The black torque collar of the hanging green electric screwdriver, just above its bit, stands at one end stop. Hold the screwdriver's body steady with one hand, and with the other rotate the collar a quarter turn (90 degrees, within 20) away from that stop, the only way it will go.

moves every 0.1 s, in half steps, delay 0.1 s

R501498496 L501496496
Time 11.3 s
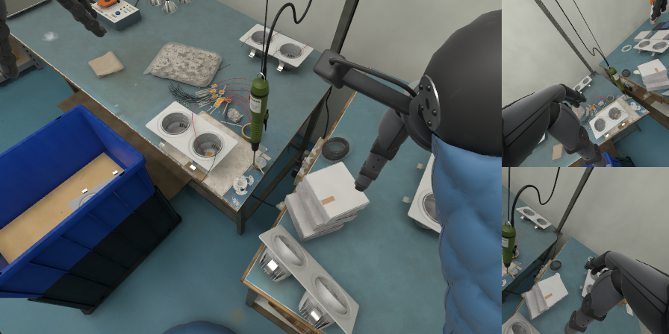C561 R547568297500600500562500578096t517487622i529606624m506607625r482607621e553572224 L438555327500600500438500422096t517513622i529394623m506393625r482393621e380569300

R501502496 L501502496
R501514498e503514503 L502512499e503516503
R502528499e509528505 L502526501e505528505
R504542501e517536505 L504538501e504540507
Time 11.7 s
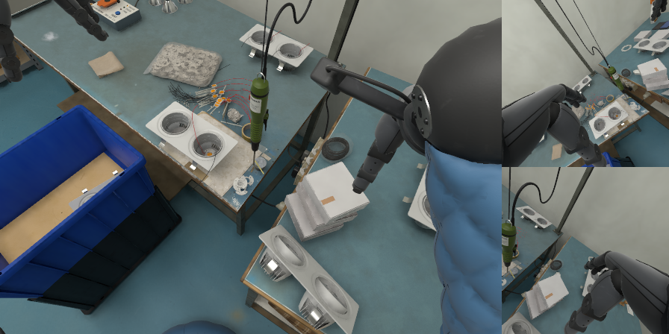C561 R547571297500600500562500578096t517487622i529606624m506607625r482607621e554573224 L439558327500600500438500422096t517513622i529394623m506393625r482393621e379571300

R502546499e524538502 L502546499500500500500e498546506
R501552496499500502500e526542503 L499552496e496550505
R499548496e524538502 L499548496e498548506
R501544496e522536504 L501544496e500544506
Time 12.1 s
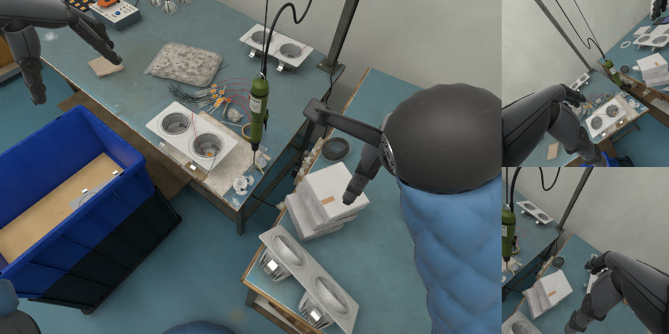C561 R547583298499600499562501578096t517487622i529606623m506607625r482607621e559583225 L439569327500600500438499422096t517513622i529394623m506393625r482393621e379581301

R501538496e519534505 L501538496e502540507
R499538496e519534505 L501538496e502540507
R499540496e519534505 L499540496e502542507
R501538496e519532505 L499538496e502542507
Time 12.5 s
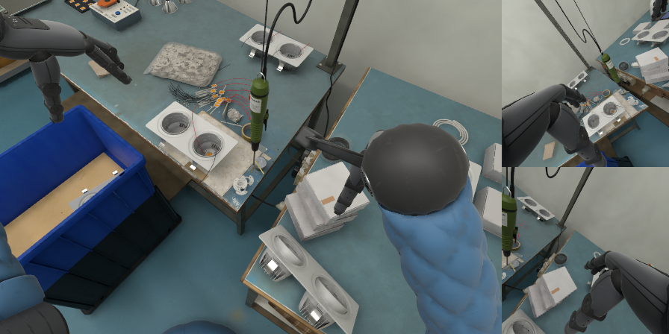C561 R547592297499600499562501578096t517487622i529606623m506607625r482607621e564590225 L439579327500600500438500422096t517513622i529394623m506393625r482393621e378591302

R499540496e519532505 L499538496e500542506
R497538495e517532505 L499536496e499540504
R498528493e515528504 L498532493e501536504
R498518493501500498500e511522507 L496520493e506530508
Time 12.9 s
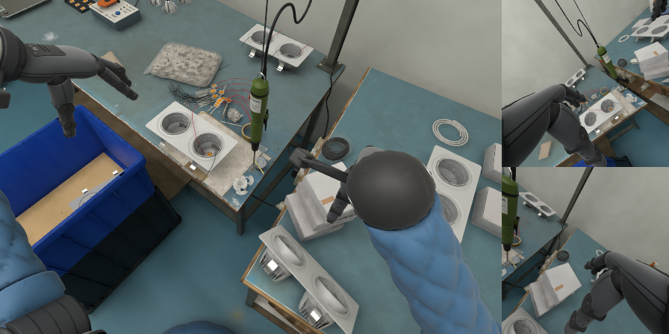C561 R547601297499600499562501578096t517487622i529606623m506607625r482607621e569597226 L439588327500600500438500422096t517513622i529394623m506393625r482393621e378600303

R498506493e505510504 L496506493e507516506
hold
R500494494
hold
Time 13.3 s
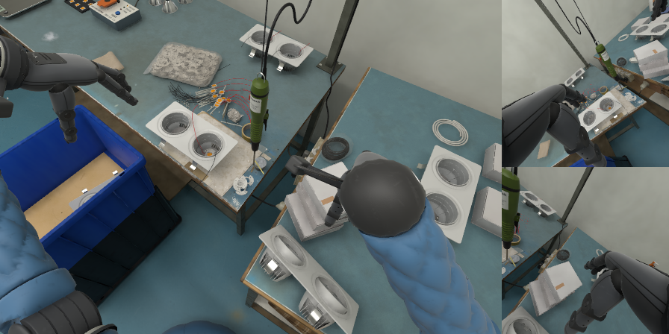C561 R547603297501600500562500578096t517487622i529606623m506607625r482607621e570600227 L438590326500600500438500422096t517513622i529394623m506393625r482393621e379604303

hold
R498500508504498507500t500501500i500499500m500499500r500499500 L512508501500496494500t500499500i500501500m500501500r500501500
R494496515509498513500t500506502i499494501m500493500r501493500e505502497 L522514504499490487500t500494502i499506501m500507500r501507500
R489492524512496518500t500511502i499489501m500488500r501488500e506496493 L529524508498484483500t500489502i499511501m500512500r501512500
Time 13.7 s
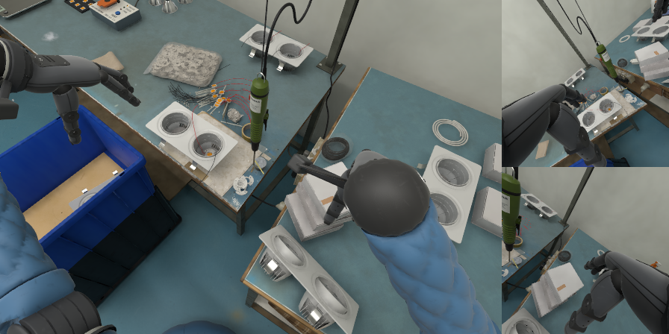C561 R546603298497600502562501579096t517488622i529605624m506606625r482606621e570600227 L440591327503600499440501420096t517512622i529395624m506394625r482394621e378605303

R489490532515496523500t500514501i499486501m500488500r501489500e506498493 L539532510497482481500t500486501i499514501m500512500r501512500
R485490539516494525500t500513500i499488500m500488500r501489500e504498495 L546538515496480476500t500487500i499512500m500512500r501512500
R484492543517494528500t500509499i499490500m500489500r501489500e505500495 L552542516495478474500t500491499i499512500m500512500r501512500
R482492545519494528500t500504500i500496500m500495500r500495500e501510504 L554546515495478472500t500490500i499511500m500512500r501512500e490528497
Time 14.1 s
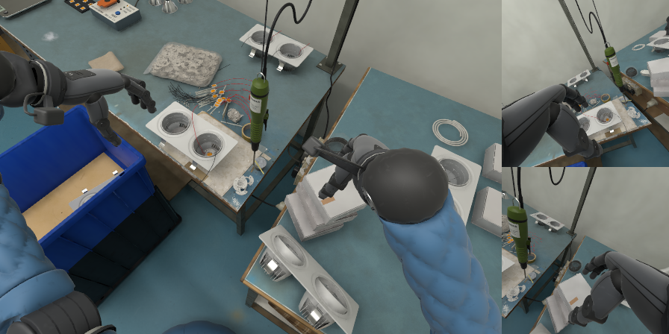C561 R542601307480597512558502581070t517504624i527589625m506591625r483592621e571598225 L450599330519598498453508412070t517496624i527411625m506409625r483409621e376609303

R483492549519494528500t500503500m500499500r500496500 L559548518495478474500t500487500i499512500m500512500r501512500
R475486547519494528500t500507500i500498500m500499500 L558546516497478472500t500494500i500501500m500501500r500505500
R476494549519494528500t500502500i500499500m500498500 L557550518497478472500t501484498i500506499m500502499r500504500
R476496551519494528500t500505500i500496500 L557548518495478474500t500499500i500503500m500504500r500503500
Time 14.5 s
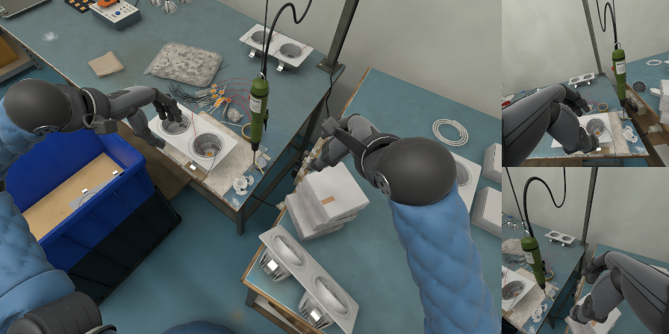C561 R537599318459588523554503584061t517509624i527585625m506587625r484586621e570601227 L463610335539592500470513405049t517485624i527421625m506419625r485421621e374615302

R476494549519494528500t500498500i500499500 L560548516495476474500t500498500m500505500
R475492547519494528500i500501500e488516513 L558546516497476472500i500500501m500501500
R475494545517496528500i500501500e492506508 L556546515497478472500t500488498i499507499m500501499
R474494543517496528500i500501500e489510509 L556544515497478474500t500501500i500500499m500501500
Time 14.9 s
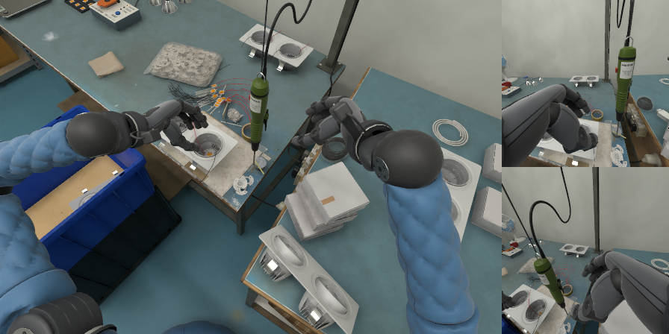C561 R531598330440573531549503587060t517509624i527585625m506586625r484586621e567606231 L476621340556582505490513401042t517482623i526424625m506422624r485424621e375617304

R472498542519494528500e488518513 L554544517495476474500i500499500
R473498538519494528500e488522513 L550540514495478472500
R476500535519494528500e488524513 L548538513497478474500e535500524
R475502532519494530500e488526513 L546536513497476474500e540498527
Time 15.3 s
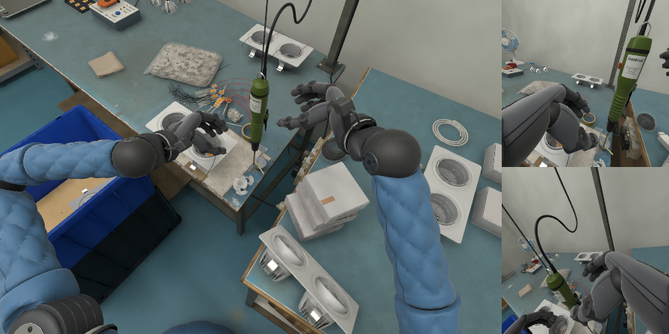C561 R524597341425554537544501590061t517508624i527585625m506586625r484586621e565609233 L489631344570570513509509401042t517482623i526424625m506424624r485424621e380619308

R472502526517496528500e488528513 L543530510495476474500
R478506519514496525500e491528510 L533526507496480476500
R480504511513496520500e492524506 L526516505497484481500
R484502506512498516500e495520505 L516510500498486485500
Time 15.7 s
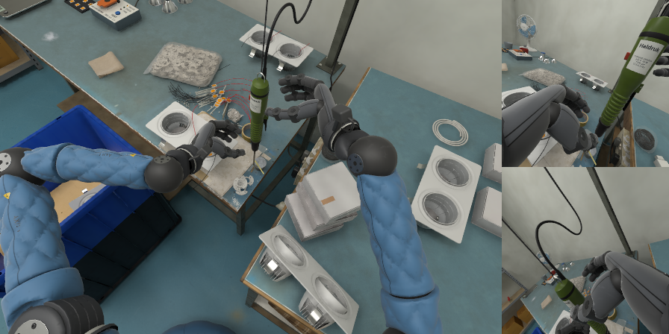C561 R518598347414534539541498591061t517508624i527585625m506586625r484586621e564614235 L497637347579557523526503404042t517483623i526424625m506424624r485424621e388619313

R487500501509498513500e495516505 L511504499499490489500
R496502499 L506502500
L502498499
hold
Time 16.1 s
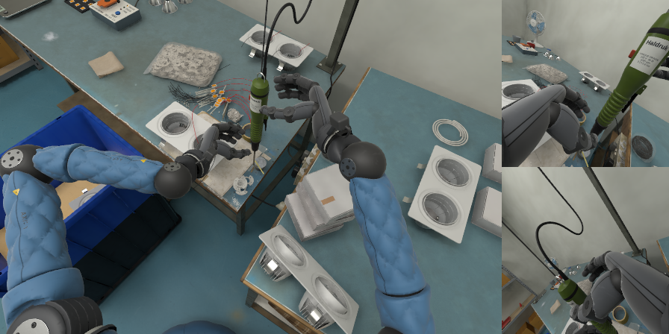C561 R516598348412525539540497592061t517508624i527585625m506586625r484586621e563617236 L500639348581552527532500405042t517483623i526424625m506424624r485424621e392619315

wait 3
R500494494
R498494491 L499494496
R498494491
hold
